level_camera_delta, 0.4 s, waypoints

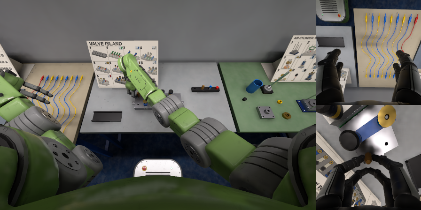R -140 701 456, -1 100 0, -49 0 -87, 12, tips 18 -14 146, 18 14 146, -18 4 146, -18 -6 146. L -572 512 304, 0 100 0, -100 0 0, 126, tips 18 74 147, 18 -74 147, -18 -74 147, -18 74 147. Base. Head 0 62. Camera 764, 0 88 47, 100 0 0

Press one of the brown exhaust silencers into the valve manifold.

R500510500500500500488t500517492i500476488m500477487r500522487 L500500500 B500500500 E500500
